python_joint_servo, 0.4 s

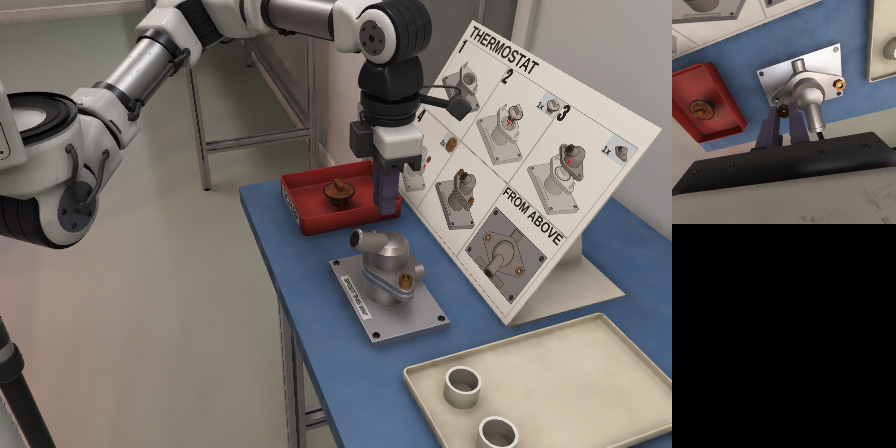R joints -39 110 75 113 66 95 -62, 628 -159 133, 0 0 -100, -27 -96 0, 14. Torso joints 558. Camera 231 -688 568, 42 69 -58, 86 -52 0
arm.servo_j([-0.679, 1.918, 1.306, 1.977, 1.148, 1.659, -1.086])
arm.gripper.move(0.014)
torso.move(0.558)

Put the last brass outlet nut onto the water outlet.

arm.servo_j([-0.726, 1.880, 1.331, 2.041, 1.190, 1.638, -1.155])
arm.gripper.move(0.000)
